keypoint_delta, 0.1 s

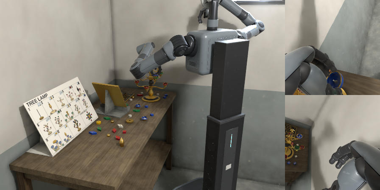R 469 168 2089, -1 100 0, -64 -1 77, 58, tips 17 10 123, 27 84 124, 6 84 124, -13 40 66. L 88 540 1988, -1 100 0, -87 -1 -49, 32, tips 16 -23 123, 26 -72 124, 6 -71 124, -14 -43 57. Base. Camera 810, -1 34 94, 100 2 0

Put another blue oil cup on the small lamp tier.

R500500500497500503503500496t500501500i500499500m500500500r500500500 L509477546514500509488500495t502483496i499509498m500508498r500501501 B500500500
